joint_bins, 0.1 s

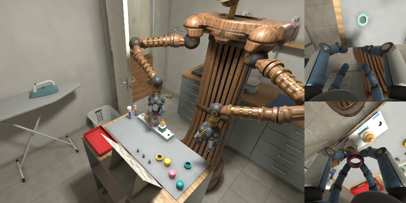R joints 55 86 -121 130 -115 69 -107, 469 -215 194, 0 0 -100, 99 13 0, 43, tips 0 -30 179, 31 0 179, 0 33 179, -32 0 178. L joints 61 85 -122 133 -117 71 29, 447 243 194, 0 0 -100, 66 -75 0, 65, tips 0 42 179, 42 0 179, 0 -42 179, -42 0 179. Torso joints 563. Base. Camera 1236 554 1058, -56 -60 -57, -74 67 2

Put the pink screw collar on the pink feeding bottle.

125 129 121 125 125 121 102 37 128 128 128 128 128 128 128 128 128 128 128 128 128 128 128 128 128 128 128 85 128 128 128 128 128 128 128 128 128 128 128 128 128 128 128 128
